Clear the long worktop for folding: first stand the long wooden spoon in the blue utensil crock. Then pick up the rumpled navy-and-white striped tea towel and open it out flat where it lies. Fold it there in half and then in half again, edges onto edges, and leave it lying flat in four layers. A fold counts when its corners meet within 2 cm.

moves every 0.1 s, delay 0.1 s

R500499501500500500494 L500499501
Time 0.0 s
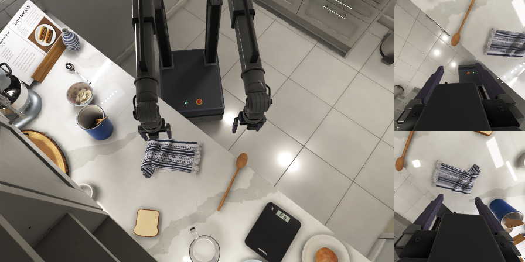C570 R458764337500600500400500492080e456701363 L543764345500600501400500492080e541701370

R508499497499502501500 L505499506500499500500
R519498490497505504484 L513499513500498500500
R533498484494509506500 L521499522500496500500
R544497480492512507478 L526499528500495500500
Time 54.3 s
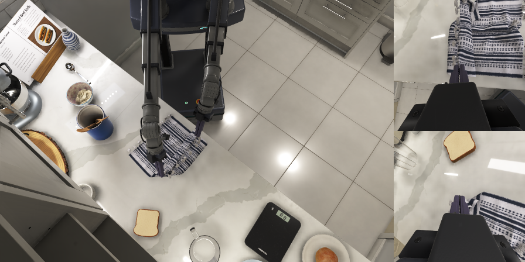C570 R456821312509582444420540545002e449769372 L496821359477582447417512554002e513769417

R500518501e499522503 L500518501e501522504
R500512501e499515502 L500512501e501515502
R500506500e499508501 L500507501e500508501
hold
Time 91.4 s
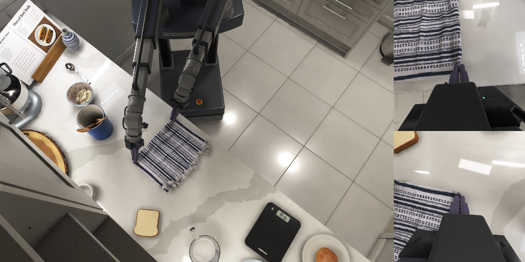C570 R422833333488587453417517553002e432778387 L465833384469587462423500564003e493778431

R493498506 L494499506
R492498507499500500500 L493499508
R494498506 L493498507
R496499504 L496498504499500501500
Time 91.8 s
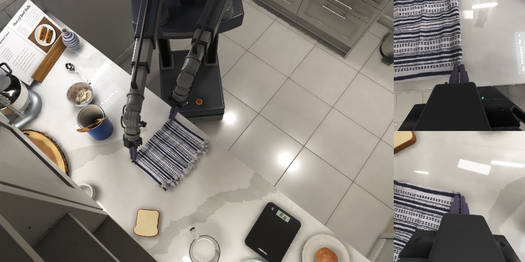C570 R420833334488587453417517553002e430778389 L463833386469587462423500564003e492778433

hold
L501499500500500500500
hold
hold
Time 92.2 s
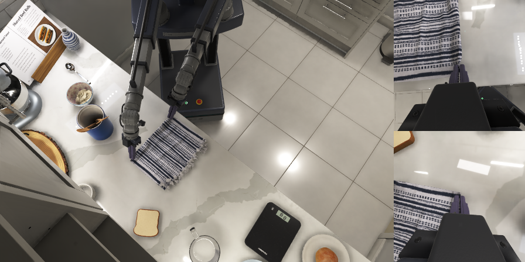C570 R419833335488587452417517553002e429778390 L462833387468587462423500564003e491778434

hold
L500499501500500500521
hold
hold
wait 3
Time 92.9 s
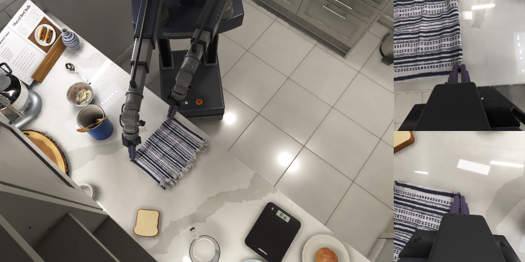C570 R419833335488587452417517553002e429778390 L462833387468587462423500564016e491778434

hold
hold
L501496501498500502486
L501492502495500504500
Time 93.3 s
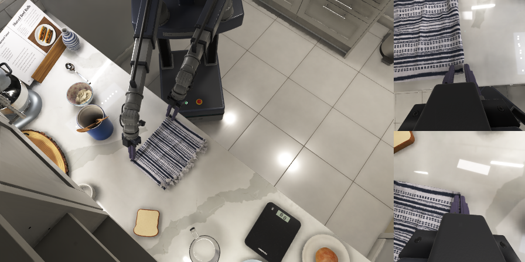C570 R419833335488587452417517553002e429778390 L462833387468587462423500564024e491778434

L501486503492500507500
L502481504489500509514
L510480498489500509510
L523483488491500507500
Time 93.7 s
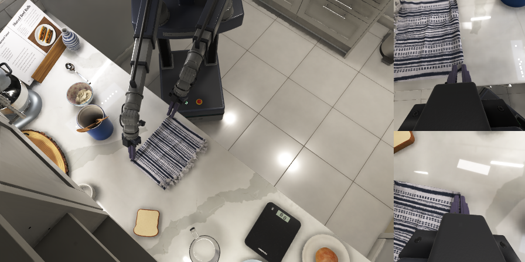C570 R419833335488587452417517553002e429778390 L463828388461579453423500564010e496778441

L533488477494500505511
R501499500 L536493472497500503500
L537496469499500501495
L536498468
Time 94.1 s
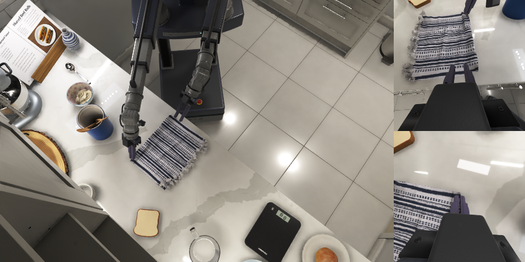C570 R419833335488587452417517553002e429778390 L475823380455571446423500564021e508778438

L535501467501500499492
L534504466502500498500
L529505468503500497492
L522505476503499497500
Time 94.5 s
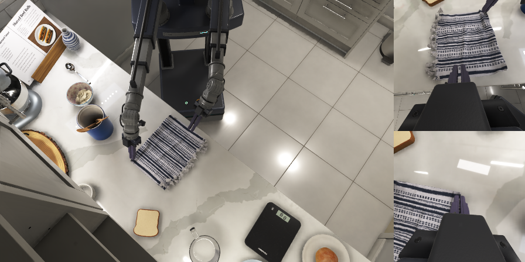C570 R419833335488587452417517553002e429778390 L490823365455572447424500565007e520778424

L514504486502499498500
L506501494501500499500
hold
hold
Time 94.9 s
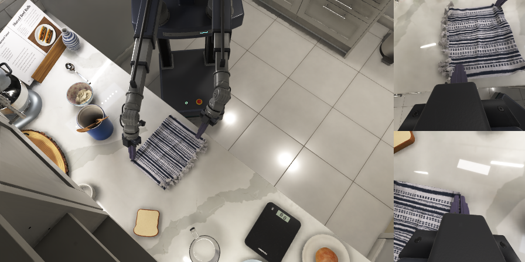C570 R419833335488587452417517553002e429778390 L496825358457575449423500564000e524778415

hold
L493498490499497500500
L484496478498494501500
L477495466498492502500
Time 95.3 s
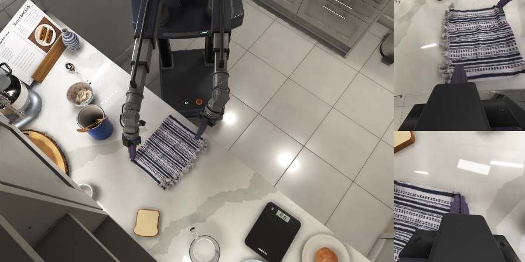C570 R419833335488587452417517553002e429778390 L494825355459574448422500562000e522778414

L473495460498491502500
L471495457498490501500
L470496457498490501500
L472497458499491501500
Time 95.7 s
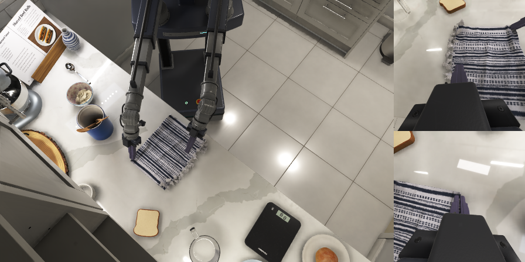C570 R419833335488587452417517553002e429778390 L482824338465572441414500551000e510778402

L472498456500491500500
L473499457500490500500
L471501457501490499500
L472502458502491499500
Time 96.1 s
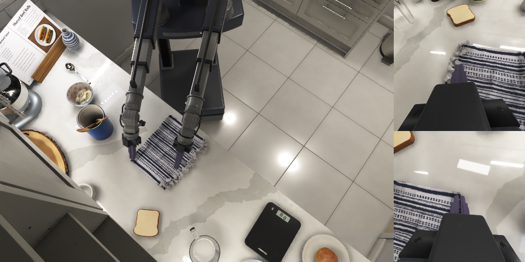C570 R419833335488587452417517553002e429778390 L470824319474572436408500538000e495778386

L474504459503491499500
L480504467503493499500
L486502476503495499500
L493500489501497500500
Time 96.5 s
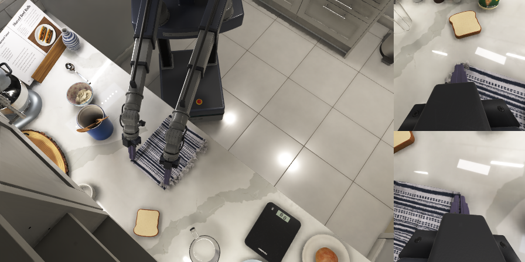C570 R419833335488587452417517553002e429778390 L460826303482576437404500527000e480778368

L498499497
hold
hold
hold
L491499507501500500500
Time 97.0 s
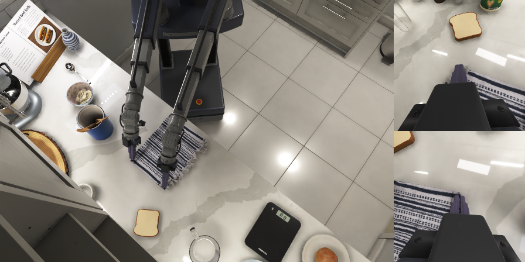C570 R419833335488587452417517553002e429778390 L459826301483576437403500526000e477778364

L482502513502500500500
R500498501 L477508516507500498500
L479514514511500497500
L489515506512500497500
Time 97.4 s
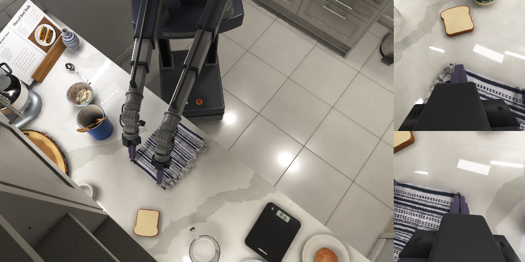C570 R419833335488587452417517553002e429778390 L452829306485581443403500526000e471778366

L501512498511500497500
L508507494508500498500
L510504492505500499500
L511501492
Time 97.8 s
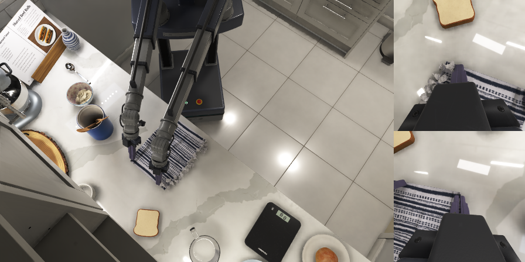C570 R419833335488587452417517553002e429778390 L452834305488588455403500525000e467778358

L512499491
L512499491
L511499492501500499500
L511499492
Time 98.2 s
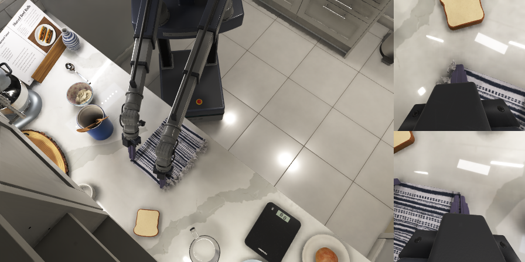C570 R419833335488587452417517553002e429778390 L456834301488589456403500525000e471778353

L512499491
L512499491501500500500
L512500492
L511499492501500500500
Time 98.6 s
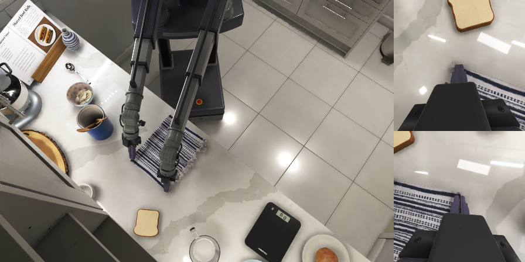C570 R419833335488587452417517553002e429778390 L461835297489590457403500525000e475778348

L511499492
L512497492499500500500
L512495493496500501500
L509488496490500503500
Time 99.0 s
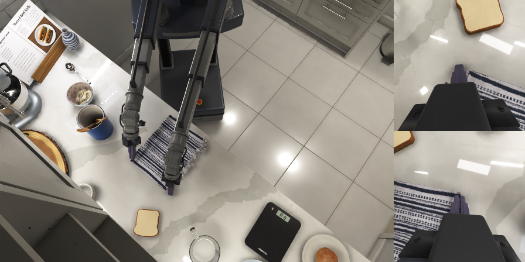C570 R419833335488587452417517553002e429778390 L466834293489589457403500525000e479778345

L507481499485500504500
L504480504486500504500
L502484507489500503500
L501490505
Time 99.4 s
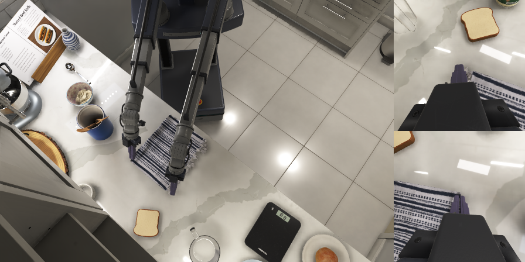C570 R419833335488587452417517553002e429778390 L468828293484580442403500526000e484778353

hold
hold
hold
L491499508
L481500516501500499500
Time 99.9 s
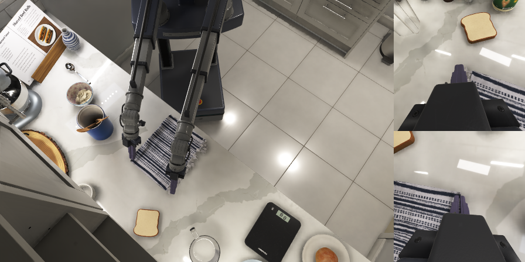C570 R419833335488587452417517553002e429778390 L468827294484577439403500525000e485778356

L473506522506500498500
L473512522510500498500
L484513512512500497500
L497512503511500497500
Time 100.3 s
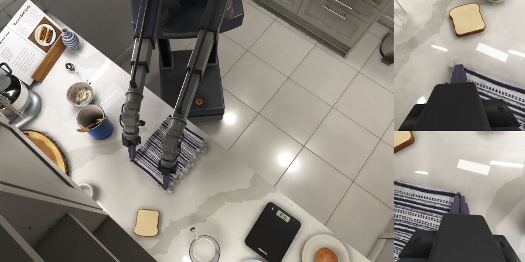C570 R419833335488587452417517553002e429778390 L459830301486582445403500525000e475778360

L506508496508500498500
L509504494505500499500
L510502493
L510501493502500500500
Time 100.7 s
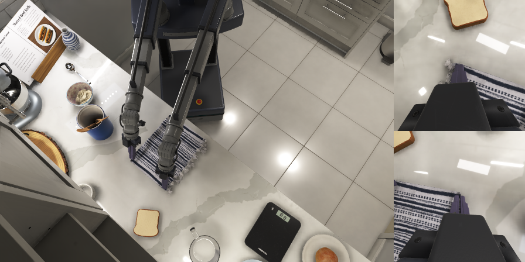C570 R419833335488587453417517553002e429778390 L459834300488589456403500525000e474778353

L510500493
L510500492501500499500
L510500493
L510499492500500500500
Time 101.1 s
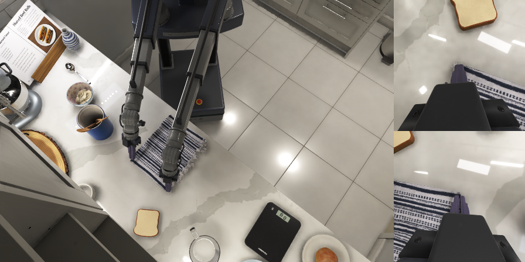C570 R419833335488587452417517553002e429778390 L463835297489590458403500525000e477778348

L511496493497500501500
L512492493493500502500
L514485496488500504500
L517479499484500505500
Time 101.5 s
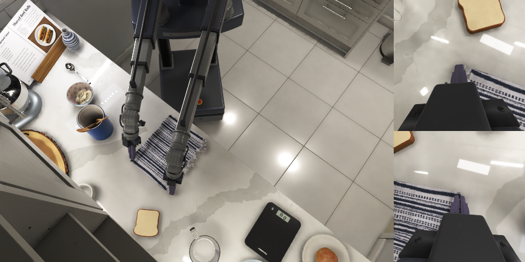C570 R419833335488587453417517553002e429778390 L468834294488588454403500526000e481778347

L517479504485500504500
L514483506488500503500
L507490504
L503495501497500500500
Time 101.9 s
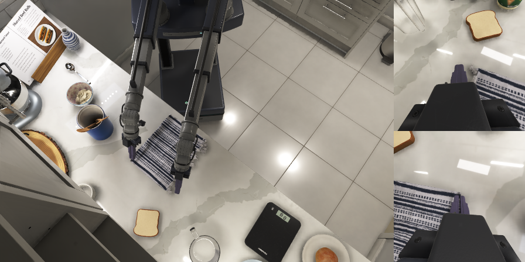C570 R419833335488587452417517553002e429778390 L474826294483577438403500526000e490778358

L501498500499500500500
hold
hold
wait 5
R501499501500500501522
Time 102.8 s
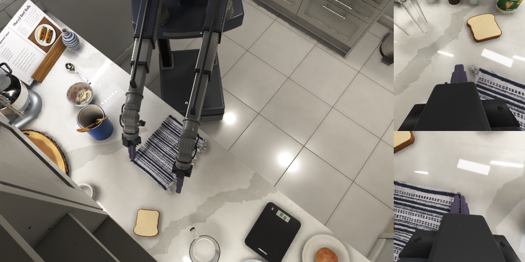C570 R419833335488587452417517553002e429778390 L475825294483575436403500526000e491778359

hold
hold
hold
hold
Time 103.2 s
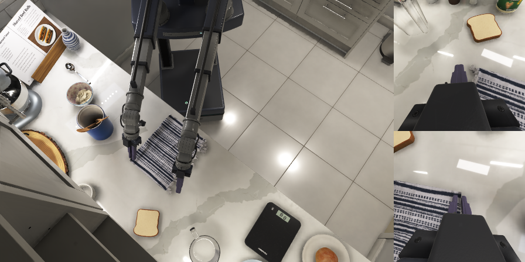C570 R419833335487587453417516553014e430778390 L475825294483575436403500526000e491778359

hold
hold
hold
R500496501497500500486
R500491501493500501500
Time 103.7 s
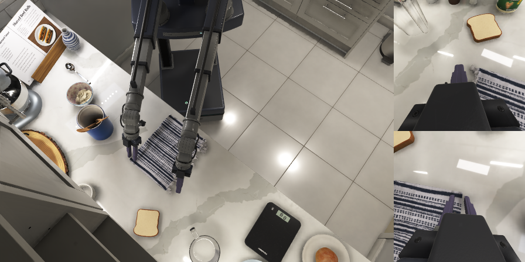C570 R419832335487586452417517553024e430778391 L475825294483575437403500526000e491778359

R500485501489498503500
R501479501485496505514
R506480505487492505504
R514487511492487506500
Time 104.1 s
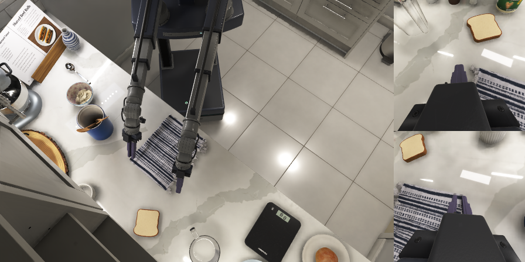C570 R419827335485577438414521546010e430778398 L475825294483575436403500526000e491778359

R521493517497484506509
R526496522499483506500
R529497525500483506497
R529497526500482507500 L501498501
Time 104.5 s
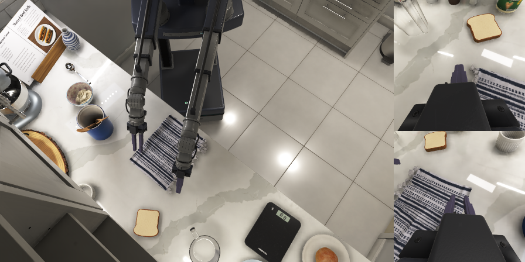C570 R428824343494573432404515524018e433778409 L475826294483575436403500526000e491778359

R528498525500482506497
R526499524500483505500
R525499523500483504496
R524500523500482503500
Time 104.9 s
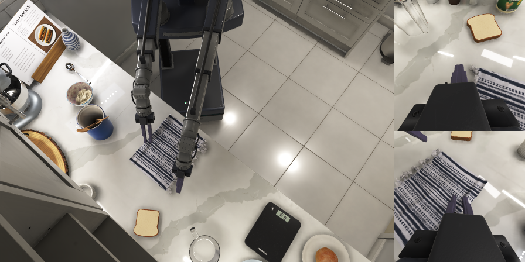C570 R440824353505573432400506498011e437778420 L475825294483575436403500526000e491778359

R523500523501481503500
R522501522501482502500
R522501522501482502496
R521502522502482502500
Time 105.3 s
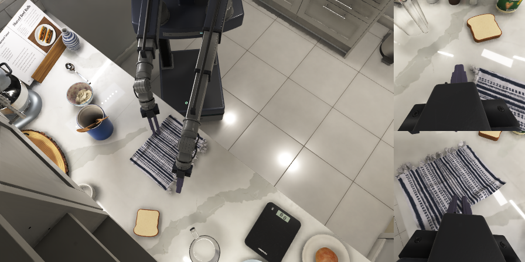C570 R450825363520574436404502472006e438778427 L475825294483575436403500526000e491778359

R521502522502481502495
R521502522502481502500
R520503522502482502500
R520504523503482502500
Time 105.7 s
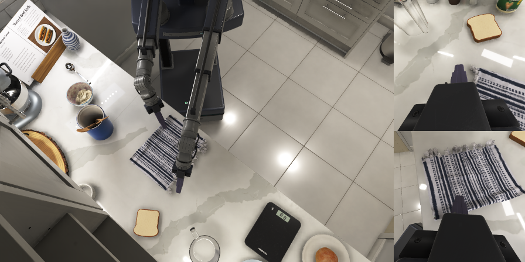C570 R458826372534577445415500447000e438778431 L475825294483575436403500526000e491778359

R519505523504482503500
R518507522504483504500
R515509518505486505500
R509511513507491507500
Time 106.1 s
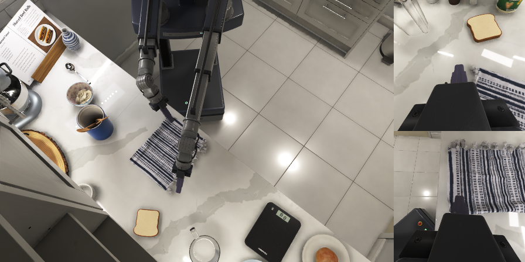C570 R466829381542581460431499427000e440778432 L475825294483575436403500526000e491778359

R504511507507496508500
R501509503507498507500
R500507501505499506500
R500505501504500504500
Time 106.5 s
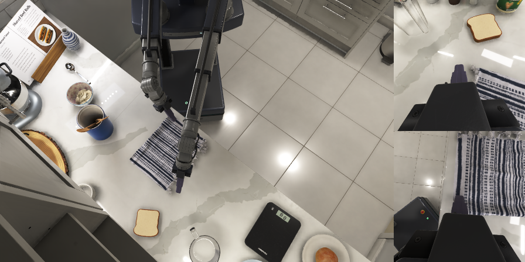C570 R468834384536589471436500423000e444778428 L475825294483575436403500526000e491778359

R500502501502501502500
hold
R500500501500500501500 L500499500
hold
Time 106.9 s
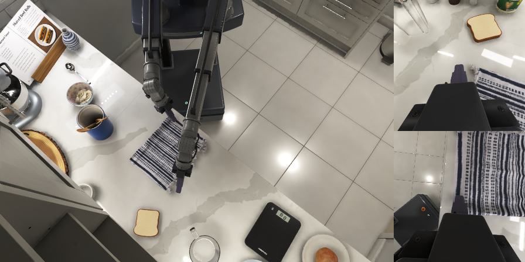C570 R468835384533590473436500423000e446778426 L475825294483575436403500526000e491778359

hold
hold
R498500502
R496499504
R494499506
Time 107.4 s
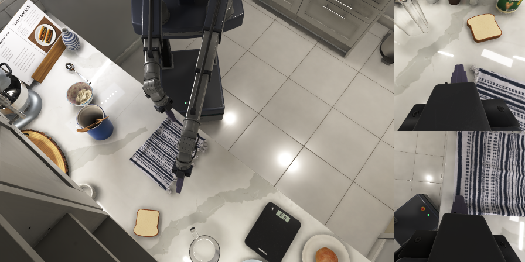C570 R467835384533590472436500423000e446778427 L475825294483575436403500526000e491778359

R493499507500500500500
R494499506
R495499504
hold
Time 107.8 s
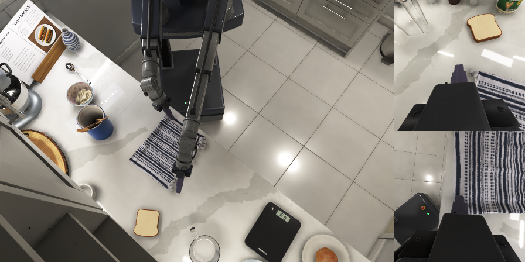C570 R465835387533590472436500423000e444778429 L475825294483575436403500526000e491778359

hold
R500500501
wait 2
R499497500498500497500 L501499503499495500500
R499493498496500495500 L502498507499490500500
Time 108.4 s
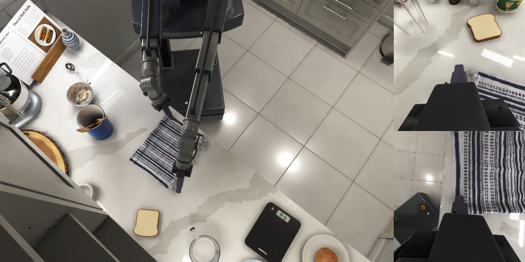C570 R464835387533590472436500423000e443778430 L475825294484575436403500525000e490778360

R497490497494500493500 L502497511499486500500
R497487496494500493500 L503497512499483500500
R497488495494500493500 L503498513500481500500
R496488493494500494500 L503498513500481500500
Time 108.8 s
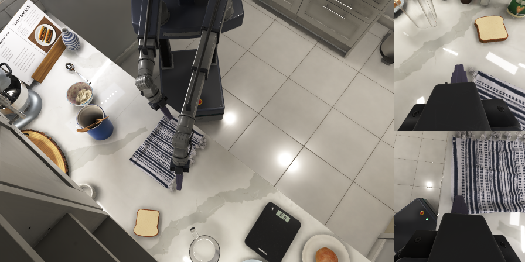C570 R463831385541585466436500423000e439778432 L476825298496574433400500506000e485778364

R495490493495500495500 L503498514499481500500
R495493493497500496500 L504498513499481500500
R495496492 L503499514500481500500
R495498491 L503500514501481501500
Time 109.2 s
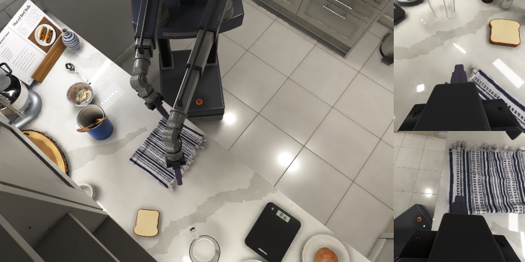C570 R461828382547579461436500423000e434778432 L477825304514574434402500479000e476778369

R494499491 L503501514501481501500
R493500490 L504502514502481501500
R493501489500500501500 L503503514502481501500
R492501488501500502500 L503503514503481501500
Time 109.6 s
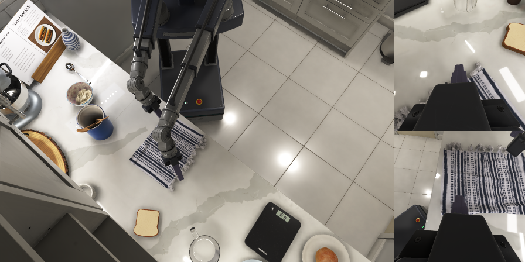C570 R459828378547579461436500423000e432778428 L478825309531575442412499452000e468778369

R491502487 L503503515503481502500
R492502487502500502500 L503504515503482502500
R493502489 L502504512503485502500
R495501492501500502500 L501502509502489502500
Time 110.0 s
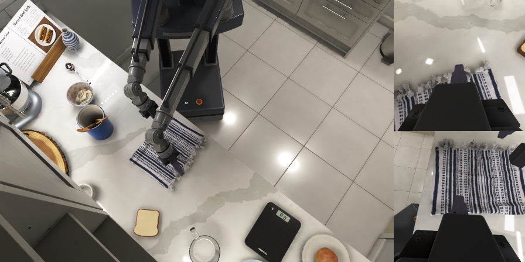C570 R455829373546581462436500423000e430778421 L480827316544578455429500430000e462778367

R497501496 L501501505
hold
hold
hold
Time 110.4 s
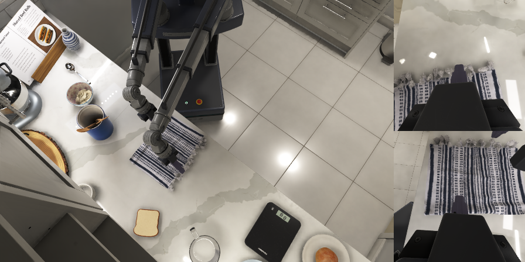C570 R453830370544582463436500423000e429778418 L480828318546580461436500423000e460778365

hold
R501502501502500502500 L501504502502500503500
R501506501504500504500 L501508503505500506500
R501508500505500506500 L502511503506500507500
R500508500505500506500 L501511503506500508500
